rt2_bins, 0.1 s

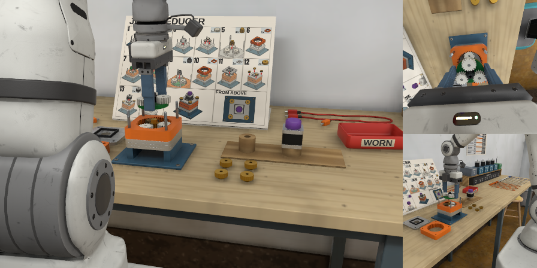R 498 42 123, 0 0 -100, -100 1 0, 63. Base. Camera -222 -220 334, 91 21 -35, 22 -97 -1

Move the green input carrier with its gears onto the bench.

0 126 121 132 128 128 128 119 128 128 128
